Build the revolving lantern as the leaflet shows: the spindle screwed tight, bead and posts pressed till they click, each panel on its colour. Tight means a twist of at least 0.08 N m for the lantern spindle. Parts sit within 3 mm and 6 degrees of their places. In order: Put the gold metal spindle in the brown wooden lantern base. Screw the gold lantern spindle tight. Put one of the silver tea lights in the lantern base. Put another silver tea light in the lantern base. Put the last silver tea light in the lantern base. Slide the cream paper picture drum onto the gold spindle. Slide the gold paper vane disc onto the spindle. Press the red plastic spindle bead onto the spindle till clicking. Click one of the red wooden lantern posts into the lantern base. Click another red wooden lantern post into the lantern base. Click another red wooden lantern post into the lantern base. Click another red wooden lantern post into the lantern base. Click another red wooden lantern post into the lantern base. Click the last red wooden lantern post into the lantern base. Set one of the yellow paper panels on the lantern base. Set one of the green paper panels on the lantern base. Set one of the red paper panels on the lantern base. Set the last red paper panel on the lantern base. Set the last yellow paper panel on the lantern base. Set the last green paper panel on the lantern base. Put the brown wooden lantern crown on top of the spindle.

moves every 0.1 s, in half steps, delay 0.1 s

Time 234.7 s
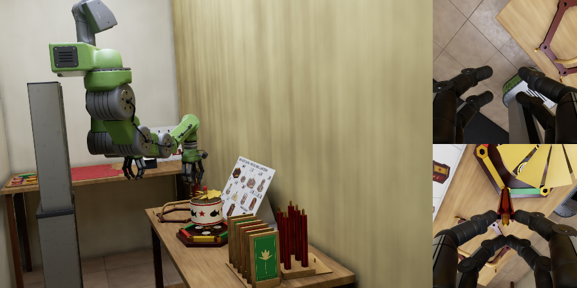C508 R471605716500600500439500421019t519484647i518519647m482507648r482495648e444553645 L395609781499600499589500453030t518523647i518477647m482477647r482523647e392560705

Rm500495498
hold
Ri500497499m500496498r500504498
Rt500501500i500499500m500499500r500501500
R498494499t500499500i500501500m500501500r500499500
R498476496t500498500i500501500m500501500r500499500
R501458491t500497500i500502500m500502500r500498500
R515458479500502500500t500496500i500504500m500505500r500495500
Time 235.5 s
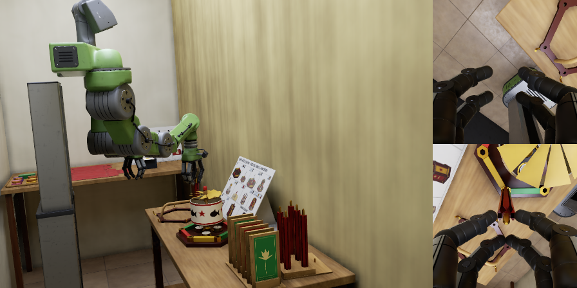C508 R471602716500600500439500421021t519482647i518520647m482508648r482493648e444552645 L395609781499600499589500453030t518523647i518477647m482477647r482523647e392560705

R532470464t500492500i500509500m500515499r500485499
R553482444500504500500t500488500i500513500m500519499r500480499
R567490428500506500500t500491500i500509500m500515499
R573496419500506500500t500497499i500503499
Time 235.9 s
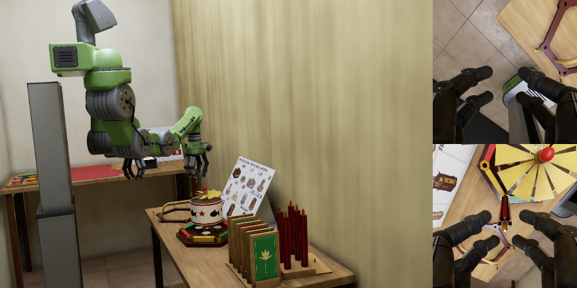C508 R479597708500600501437501422042t519472647i518530647m482523647r482478647e448553638 L395609781500600499589500453030t518523647i518477647m482477647r482523647e392560705

R572498418499504502500t500501500i500498500
R570498420497504501500t500502500i500497500
R572496421498506499500i500497500
R573498419
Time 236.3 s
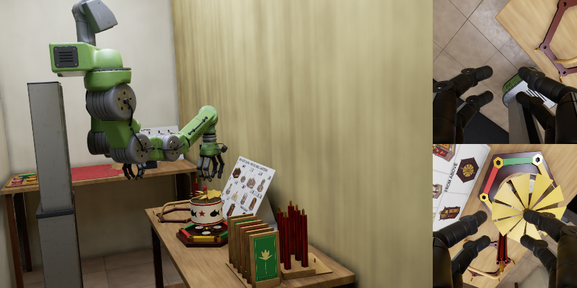C508 R495596691500600501434500425042t519472647i518530647m482528647r482472647e454554628 L395609781499600499589500453030t518523647i518477647m482477647r482523647e392560705

R573498417500504500500
R569500414500504500500
R569502414498504499500
R569502414498504499500
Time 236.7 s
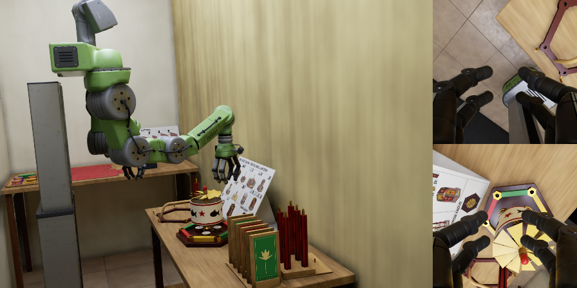C508 R511596674500600501432501427040t519472647i518528647m482528647r482472647e460555620 L395609781499600499589500453030t518523647i518477647m482477647r482523647e392560705

R567502418497504500500
R565504416498504499500
R565502416498504499500
R568500413500504500500
